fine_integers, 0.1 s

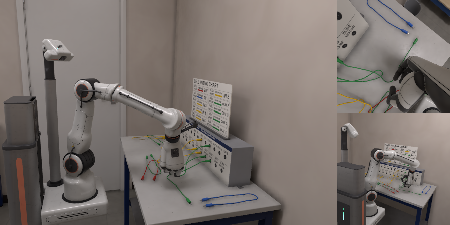R 484 -151 85, 12 80 -59, 1 -59 -81, 9, tips 24 45 155, 25 89 157, 9 62 105, -14 57 94, -30 55 84. Base. Camera 37 -1193 573, 37 91 -20, 93 -37 4
48379,-15126,8490,-21996,587,-1304,927,2401,4481,15462,2483,8896,15698,901,6179,10543,-1402,5727,9395,-3012,5509,8434,0,0,0

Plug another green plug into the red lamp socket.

48259,-14718,8822,-22076,-1287,-1879,904,2386,4450,15506,2474,8862,15680,869,6185,10525,-1407,5763,9365,-2972,5502,8440,12,-2,-1
